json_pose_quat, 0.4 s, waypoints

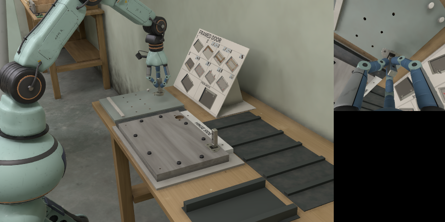R 511 175 92, 0 -1 -100, 99 13 0, 10, tips 0 -9 145, 12 6 146, -13 8 145. Base. Camera -71 -1340 699, 34 84 -41, 92 -40 -5
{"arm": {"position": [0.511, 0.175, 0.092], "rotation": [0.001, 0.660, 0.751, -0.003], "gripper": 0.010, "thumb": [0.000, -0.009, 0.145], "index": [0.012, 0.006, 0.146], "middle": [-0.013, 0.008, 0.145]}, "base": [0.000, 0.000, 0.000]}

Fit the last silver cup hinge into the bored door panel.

{"arm": {"position": [0.509, 0.126, 0.093], "rotation": [0.004, 0.487, 0.873, -0.001], "gripper": 0.000, "thumb": [-0.001, -0.006, 0.144], "index": [-0.007, 0.003, 0.137], "middle": [0.006, 0.004, 0.135]}}
